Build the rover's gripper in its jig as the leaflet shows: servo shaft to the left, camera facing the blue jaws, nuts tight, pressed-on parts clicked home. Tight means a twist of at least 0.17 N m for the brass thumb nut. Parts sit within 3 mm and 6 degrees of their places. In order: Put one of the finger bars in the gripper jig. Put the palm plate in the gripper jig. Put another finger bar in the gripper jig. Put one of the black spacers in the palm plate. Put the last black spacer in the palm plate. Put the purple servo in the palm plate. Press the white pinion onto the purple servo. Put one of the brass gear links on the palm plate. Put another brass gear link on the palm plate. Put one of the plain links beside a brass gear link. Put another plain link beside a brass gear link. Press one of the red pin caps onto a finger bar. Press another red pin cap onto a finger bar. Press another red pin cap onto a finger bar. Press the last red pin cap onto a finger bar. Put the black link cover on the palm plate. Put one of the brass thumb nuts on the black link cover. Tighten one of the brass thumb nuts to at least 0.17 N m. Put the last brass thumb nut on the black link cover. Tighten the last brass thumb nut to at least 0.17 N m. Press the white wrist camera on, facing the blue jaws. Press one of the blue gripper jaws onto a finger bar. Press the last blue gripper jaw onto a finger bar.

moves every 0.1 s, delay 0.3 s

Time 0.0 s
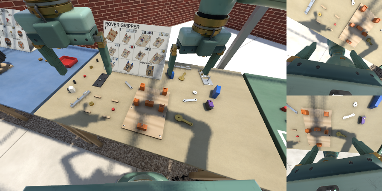C552 R538557319500600500600500501110e604512290 L463545305500600500600500502110e396499280

hold
R500503500 L500503500e501498498
R500511500e500506501 L500511501e501499496
R500519501e501512503 L500518501e501504496
R500521501e502517504 L500521501e500508497
R500520500e502518504 L500520499e500509498
R500513498e502514503 L500514498e500508497
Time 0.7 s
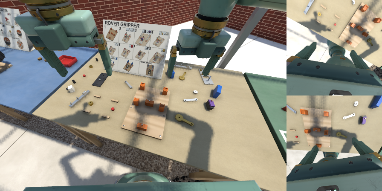C552 R538558318500600500600500501110e604510289 L463546304500600500600500502110e396496278

R500504497 L500504497e501501495
hold
hold
hold
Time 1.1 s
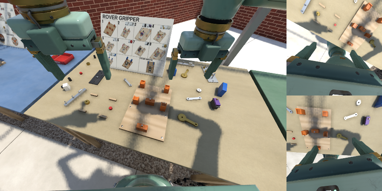C552 R538557314500600500600500501110e605509287 L463545300500600500600500502110e396491273

hold
hold
B503498506
B508494515
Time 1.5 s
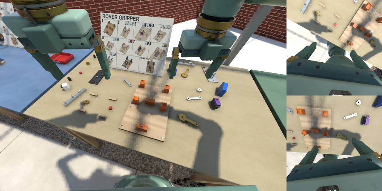C552 R538557314500600500600500501110e605509287 L463544300500600500600500502110e396490272

B513491525
B517488533
R500500500 B520486538
B521485540
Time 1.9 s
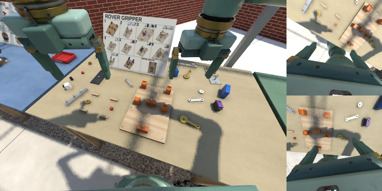C552 R538557314500600500600500501110e605509285 L463544300500600500600500502110e397491273

B520486539
B518487535
B514490527
B510493518
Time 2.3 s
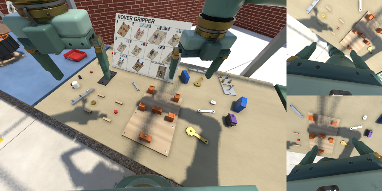C552 R538557314500600500600500501110e605509284 L463544300500600500600500502110e397491273

B504497508
hold
hold
hold
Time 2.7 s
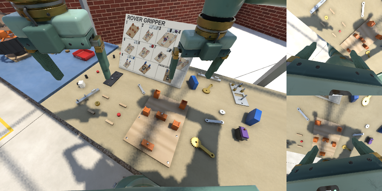C552 R538557314500600500600500501110e605509286 L463544300500600500600500502110e396491272

hold
hold
hold
R510496507500509500494
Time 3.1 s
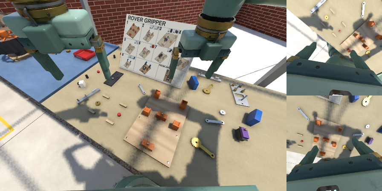C552 R538557314500600500600500501110e605509287 L463544300500600500600500502110e396491272

R520493516500519500485
R527493523500527500500
R531496526500531500491
R533498528500532500500
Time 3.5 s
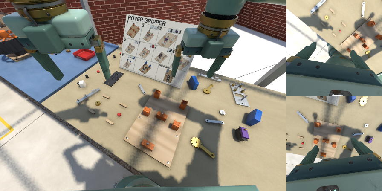C552 R541556316500600500600500492095e606509286 L463544300500600500600500502110e397491272

R535499530501533499491
R536499531501533499500
R536499530500533499491
R535499530500532500500
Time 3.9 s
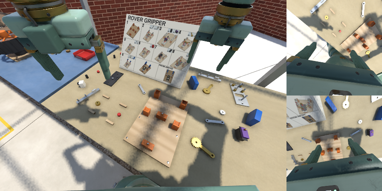C552 R555554328499600499585500448077e610510283 L463544300500600500600500502110e396491272

R534499531501532499490
R534499531501533499500
R535499531501533499491
R535500530501532499500
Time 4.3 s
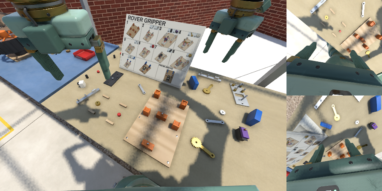C552 R571554341499600499550500414058e611512282 L463544300500600500600500502110e396491272

R534502529501532499492
R533510528501532499500
R531519526501530499495
R526532522501524499500
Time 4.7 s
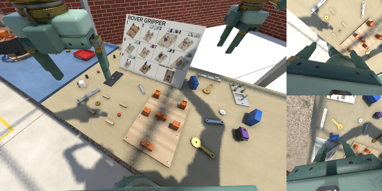C552 R586554354500600499503499400041e608512286 L463544300500600500600500502110e396491272

R520543516501518499500
R513550511501512500500
R508553508501508500500
R503551505501505499500
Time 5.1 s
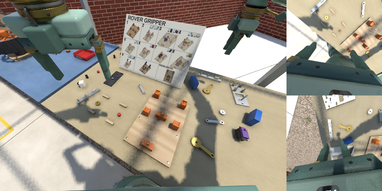C552 R599565364500600499463499407036e602518292 L463544300500600500600500502110e396490272

R501549503501503499503
R500538502
R500528500500500500497
R500514500
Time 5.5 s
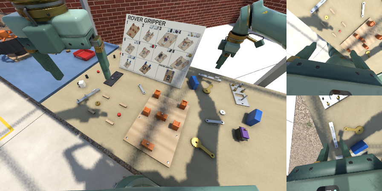C552 R602587367500600499452500412036e601530295 L463544300500600500600500502110e396491272

hold
hold
hold
hold
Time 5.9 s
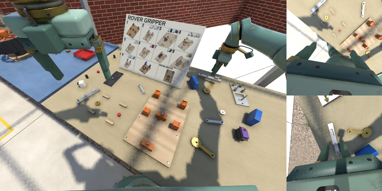C552 R603597368501600499451500413034e601537296 L463544300500600500600500502110e396491272

hold
R498510499501499501500
R497521499
R498523499500499500500
R499519500
R499511500
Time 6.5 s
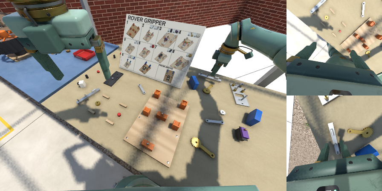C552 R602599368500600500452500412034e601538296 L463544300500600500600500502110e396491272

hold
hold
R501499500500500500472
hold
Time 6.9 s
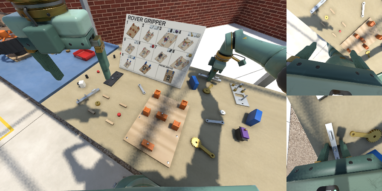C552 R602607368500600500453500412034e600542296 L463544300500600500600500502110e396491272

hold
R499499499
R499498499
R500491499
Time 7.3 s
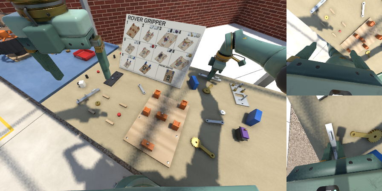C552 R602607368500600500453500412015e600542296 L463544300500600500600500502110e396491272

R500483499
R500481499
R500484499
hold
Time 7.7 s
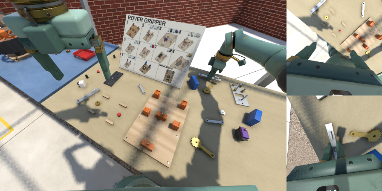C552 R602606368500600500453500412015e600541296 L463544300500600500600500502110e396491272

R501497499
hold
hold
hold
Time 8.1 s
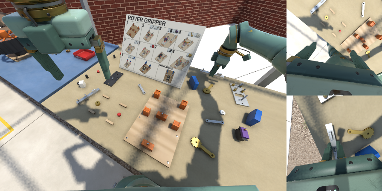C552 R602600368500600500453500412015e601538295 L463544300500600500600500502110e396491272

hold
R499483497500499500500
R498467492500496500500
R498467481500491500500
R497476471500487500500
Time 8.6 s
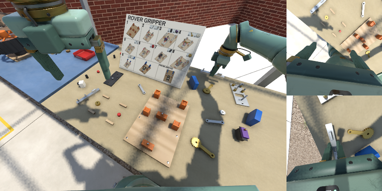C552 R602599367500600500453500412015e601538295 L463544300500600500600500502110e396491272

R494487465500483501500
R488496463499481501500
R481501464499480500500
R476502465499479500500
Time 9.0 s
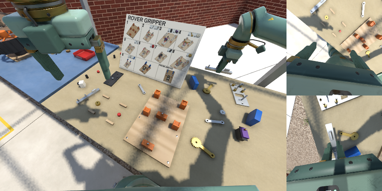C552 R600587359501600501467501406015e611531288 L463544300500600500600500502110e396491272

R472501467499478500500
R469499468499478501500
R466498469499478501500
R465498470499479500500
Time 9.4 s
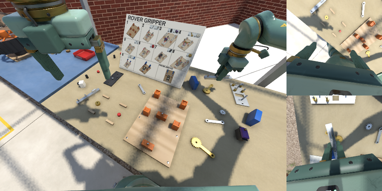C552 R592587343501600501497501400015e621530278 L463544300500600500600500502110e396491272

R463499471499479500500
R463500472499478500500
R463500471499478500500
R463500471499478501500
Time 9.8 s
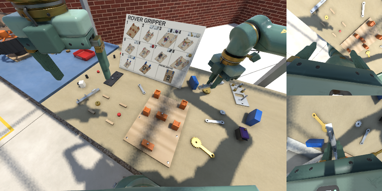C552 R577586331501600501529501404015e623529275 L463544300500600500600500502110e396491272

R464499471499478501500
R465499471500478500500
R464500470500478500500
R464502471499479501500
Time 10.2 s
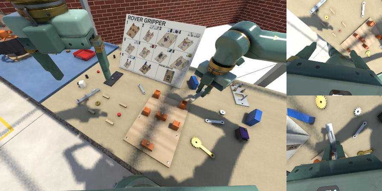C552 R561587319500600500559500419015e621528277 L463544300500600500600500502110e396491272

R468504475499482501500
R474507479500485500500
R484512488500491500500
R494515496
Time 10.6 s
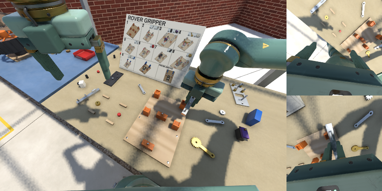C552 R546587307500600501581500442015e616527283 L463544300500600500600500502110e396491272

R500510500
hold
R500499499
hold
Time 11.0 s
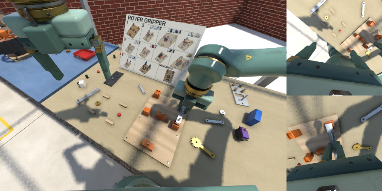C552 R540592303501600500587500451015e611529288 L463544300500600500600500502110e396491272

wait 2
R499500499
R499502499
R499504500
R500505500
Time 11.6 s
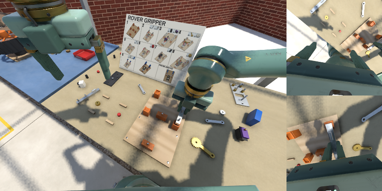C552 R541593303500600501587500451015e611530288 L463544300500600500600500502110e396491272

R500505499
R500505499
R500503499
hold
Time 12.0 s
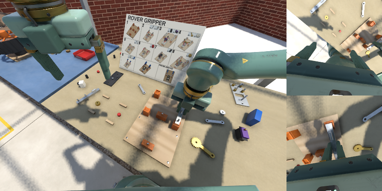C552 R540595303500600501587500451015e610531289 L463544300500600500600500502110e396491272

hold
R500501499500500500514
R500501499500500500508
hold
hold
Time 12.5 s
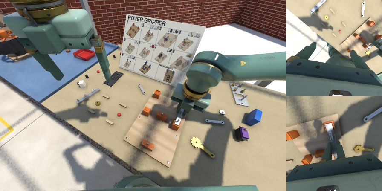C552 R540596303500600501587500451015e611531289 L463544300500600500600500502110e396491272

hold
hold
R500490500
R500480500
R500470500
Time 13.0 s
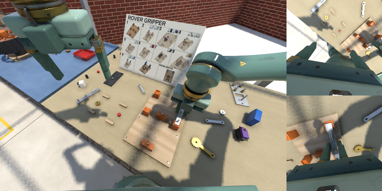C552 R540596302500600500587500451023e611532289 L463544300500600500600500502110e396491272

R502466500499502500504
R514474505499513500500
R529485510500526500506
R537495514500534500500
